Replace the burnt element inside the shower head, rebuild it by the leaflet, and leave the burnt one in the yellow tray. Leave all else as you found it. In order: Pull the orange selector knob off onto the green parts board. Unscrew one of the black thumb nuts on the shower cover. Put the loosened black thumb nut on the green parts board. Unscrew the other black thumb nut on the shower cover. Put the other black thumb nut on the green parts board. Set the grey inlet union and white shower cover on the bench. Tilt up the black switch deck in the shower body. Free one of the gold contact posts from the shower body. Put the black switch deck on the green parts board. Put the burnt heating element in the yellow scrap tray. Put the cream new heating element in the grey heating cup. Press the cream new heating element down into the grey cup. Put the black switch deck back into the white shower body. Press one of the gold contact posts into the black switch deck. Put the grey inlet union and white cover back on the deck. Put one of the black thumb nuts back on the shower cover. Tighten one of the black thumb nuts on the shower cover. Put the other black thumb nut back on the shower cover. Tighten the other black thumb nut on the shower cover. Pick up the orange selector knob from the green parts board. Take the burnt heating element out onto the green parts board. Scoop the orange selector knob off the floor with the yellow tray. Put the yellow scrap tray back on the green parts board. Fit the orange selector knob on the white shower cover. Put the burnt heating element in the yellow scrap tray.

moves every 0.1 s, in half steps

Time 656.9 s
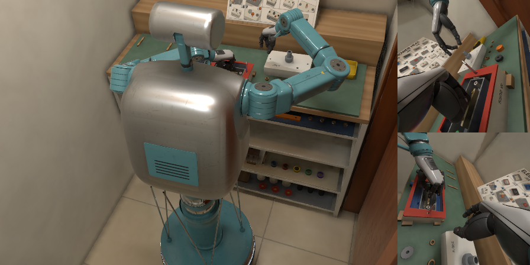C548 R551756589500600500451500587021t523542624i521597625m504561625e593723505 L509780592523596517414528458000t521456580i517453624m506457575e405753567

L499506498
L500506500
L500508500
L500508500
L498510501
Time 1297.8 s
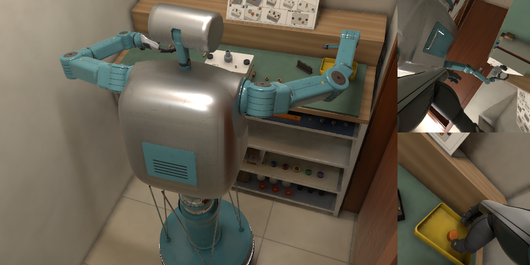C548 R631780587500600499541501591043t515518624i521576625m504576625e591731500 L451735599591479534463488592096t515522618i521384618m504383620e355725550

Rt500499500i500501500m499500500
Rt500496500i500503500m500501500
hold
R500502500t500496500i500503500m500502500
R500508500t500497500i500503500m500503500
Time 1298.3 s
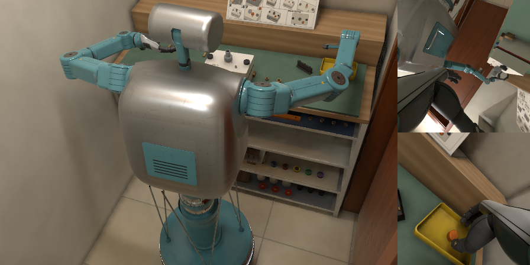C548 R631780587500600499541501591043t515518624i521576625m504576625e591731500 L451735599591479534463488592096t515522618i521384618m504383620e355725550

R500516500
R501524502
R499528503
R501530502
R501528502502498499500
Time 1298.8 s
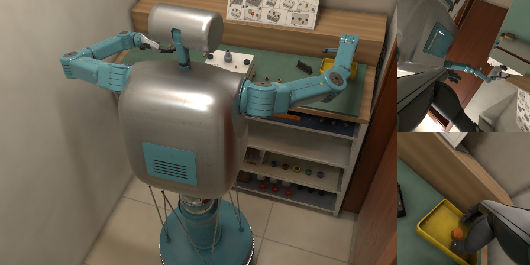C548 R631786588500600499541501591048t515516624i521578625m504579625e590734501 L451735599591479534463488592096t515522618i521384618m504383620e355725550

R502526499
R502522499
hold
Rt500497500m500503501
hold
Rm500504501
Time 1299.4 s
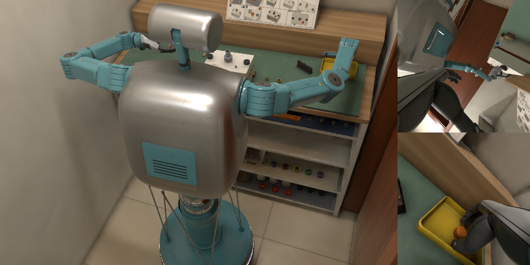C548 R631789588500600500540500592044t515517624i521578625m504576625e589735502 L451735599591479534463488592096t515522618i521384618m504383620e355725550

R499510498t499496501m500505501
hold
Rt499495501m500506501
hold
Rt500495500m500506501
Rt500503499i500495500m500498500
R502510499t500504500m500497500
R504510498498500501500
Rt500504500
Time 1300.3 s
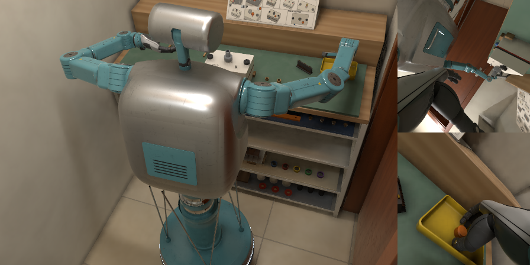C548 R631790588500600499540501592037t515521625i521574625m504573625e589735502 L451735599591479534463488592096t515522618i521384618m504383620e355725550

R502504499t501514497i500492499m500495499
Rt501520495i500488498m500493498
Rt501513497i500492499m500495499
Rt500502500i500497500
Rt500493502i500503501m500501501
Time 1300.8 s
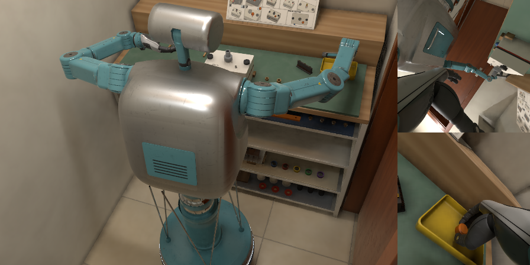C548 R632790588500600500540500592022t515531623i521568625m504568624e589735503 L451735599591479534463488592096t515522618i521384618m504383620e355725550

Rt500493502
hold
Rt500494500i500503500m500504500
Rt500495500
hold
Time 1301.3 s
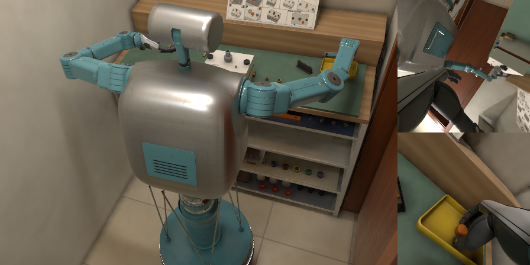C548 R632790588500600500540501592032t515524624i521570625m504572625e589735503 L451735599591479534463488592096t515522618i521384618m504383620e355725550

R500500500
R499498498
hold
R500498500t500498500i500501500
hold
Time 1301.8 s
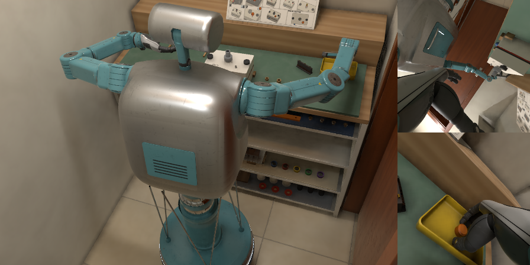C548 R632790588500600499540501592035t515522624i521572625m504573625e589735502 L451735599591479534463488592096t515522618i521384618m504383620e355725550

R500500500
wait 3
Rt500499501
hold
Rt500503500i500498500m500497500
Rt500509500i500492501m500491501
Rt500511500i500490501m500489501
Rt500502500i499500500m501500500
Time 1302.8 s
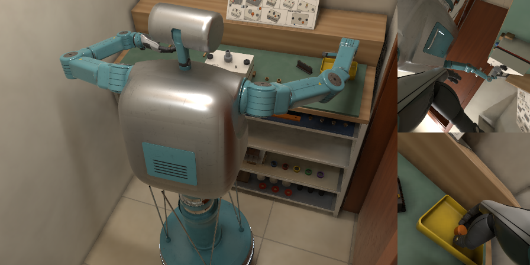C548 R632790588500600499540501592022t515528625i521566626m504565626e589735502 L451735599591479534463488592096t515522618i521384618m504383620e355725550

Rt500506499i500497499m500499499
Rt501510497i500496498m500498498
Ri500494499
Ri500494499
hold
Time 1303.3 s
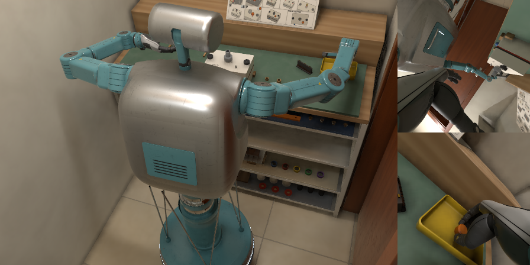C548 R632790588500600499540501592021t515530624i521566626m504566625e589735502 L451735599591479534463488592096t515522618i521384618m504383620e355725550

hold
Ri499494498
hold
hold
hold
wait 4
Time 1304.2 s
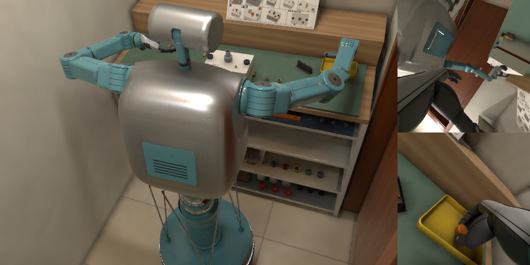C548 R632790588500600499540501592021t515530624i521566625m504566625e589735502 L451735599591479534463488592096t515522618i521384618m504383620e355725550

R497486499
R494468496
R487452493
R478444493
R468440494
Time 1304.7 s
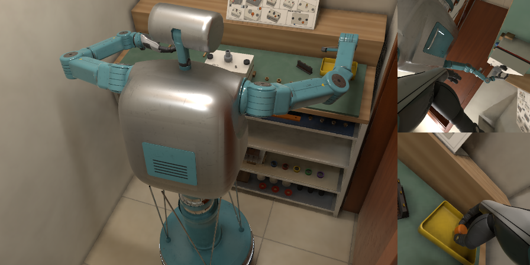C548 R629781586500600499540501592021t515530624i521566625m504565625e592733498 L451735599591479534463488592096t515522618i521384618m504383620e355725550

R461440493
R457446490
R454452490
R446466491
R436478494
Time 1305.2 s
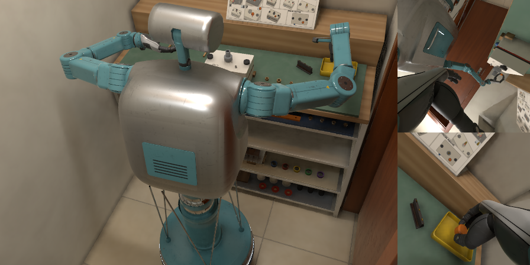C548 R617768584500600500540500592020t515530624i521566625m504565625e596731491 L451735599591479534463488592096t515522618i521384618m504383620e355725550

R430486495
R431488497
R430490495
R428490496t500507498e500498500
R428488496
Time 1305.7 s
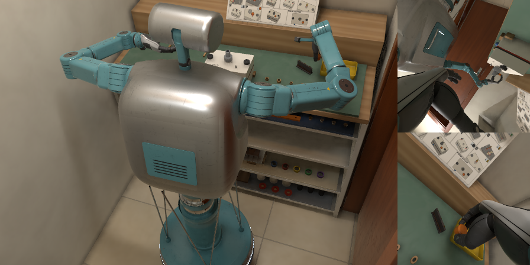C548 R599765583500600500540500592020t515530624i521566625m504565625e596732490 L451735599591479534463488592096t515522618i521384618m504383620e355725550

R431486497
R430488495
R432486494
R431486497
R432486499
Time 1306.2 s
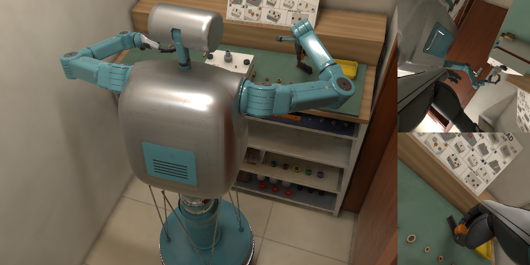C548 R581761582500600500540500592021t515530624i521566625m504565625e595732493 L451735599591479534463488592096t515522618i521384618m504383620e355725550

R432488499
R429488498
R428488496
R430488495
R430488495e481500534
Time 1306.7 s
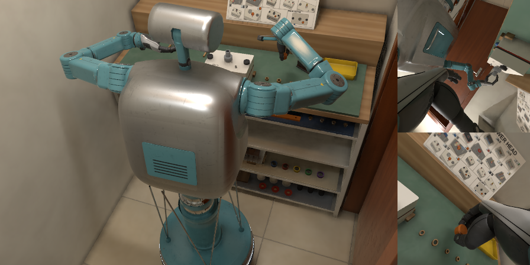C548 R563758581500600500540500592021t515530624i521566625m504565625e590734500 L451735599591479534463488592096t515522618i521384618m504383620e355725550

R426488495
R428490496500500500500
R434492498
R434496498
R429500498
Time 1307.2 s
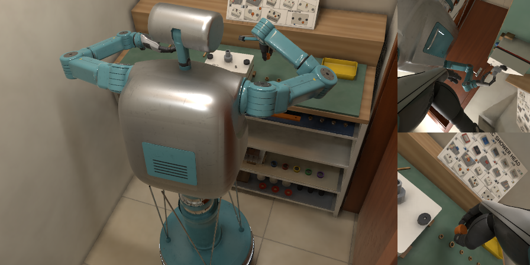C548 R545756580500600500540500591021t515530624i521566625m504565625e584735510 L451735599591479534463488592096t515522618i521384618m504383620e355725550

R429500498
R429500498e466498540
R429500498e471482540
R428502499e473470540
R430502500e471462540
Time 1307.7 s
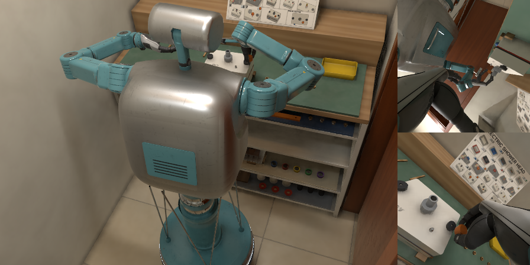C548 R527756579500600500540500591021t515530624i521566625m504565625e575733520 L451735599591479534463488592096t515522618i521384618m504383620e355725550

R434504502e470460538
R445504506e474462533
R459504507e479468524
R479502506
hold
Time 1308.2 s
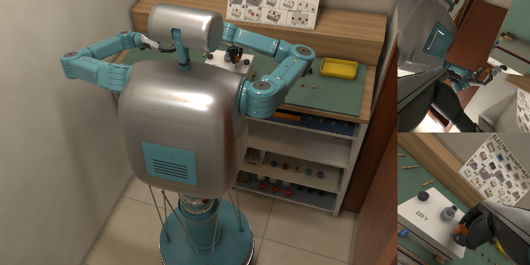C548 R514757580500600500540500591021t515530624i521566625m504565625e569724527 L451735599591479534463488592096t515522618i521384618m504383620e355725550

hold
hold
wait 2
R499504498
R499508498
R501512497
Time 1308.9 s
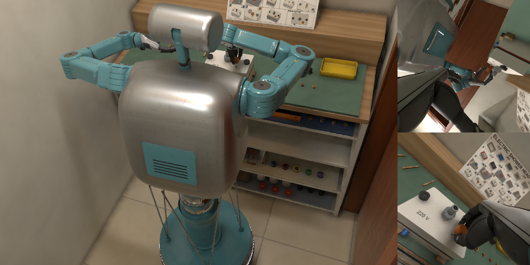C548 R514758580500600500540500591021t515530624i521566625m504565625e569725527 L451735599591479534463488592096t515522618i521384618m504383620e355725550

R502512499
R502514499
R500516500
R501514497
R500510496
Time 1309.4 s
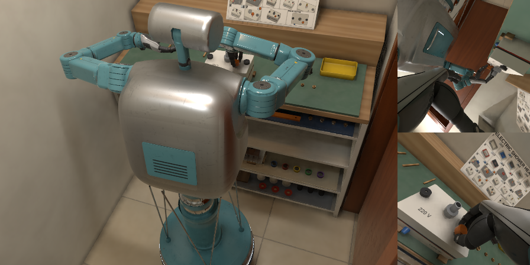C548 R514761580500600500540500592021t515530624i521566625m504565625e569727526 L451735599591479534463488592096t515522618i521384618m504383620e355725550

hold
hold
R500500500
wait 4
R500502500
R501504502
R499504503
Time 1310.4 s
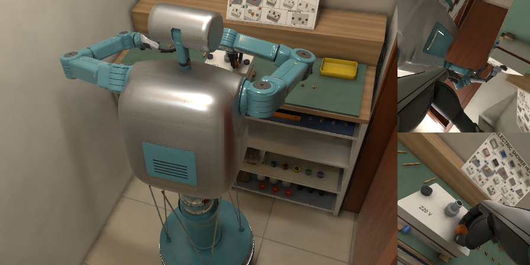C548 R514762580500600500540500592021t515530624i521566625m504565625e569728526 L451735599591479534463488592096t515522618i521384618m504383620e355725550

R501504502
R500504500
R500504500
hold
R500504500
